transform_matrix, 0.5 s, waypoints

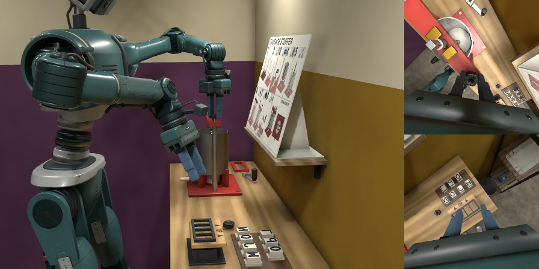R 392 -266 1025, 41 -10 -91, -23 -97 0, 40. L 402 230 1088, 0 0 -100, 75 -66 0, 28. Base. Camera 504 -1284 1326, -10 98 -20, 100 9 -1
right matrix: 0.881 -0.231 0.412 0.392 -0.210 -0.973 -0.095 -0.266 0.423 -0.002 -0.906 1.025; gripper: 0.040
left matrix: 0.663 0.749 0.000 0.402 0.749 -0.663 -0.001 0.230 0.000 0.001 -1.000 1.088; gripper: 0.028
base: 0.000 0.000 0.000

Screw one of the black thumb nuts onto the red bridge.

right matrix: 0.881 -0.231 0.412 0.392 -0.210 -0.973 -0.096 -0.266 0.423 -0.002 -0.906 1.026
left matrix: 0.987 0.161 0.000 0.402 0.161 -0.987 -0.001 0.228 0.000 0.001 -1.000 1.088; gripper: 0.023
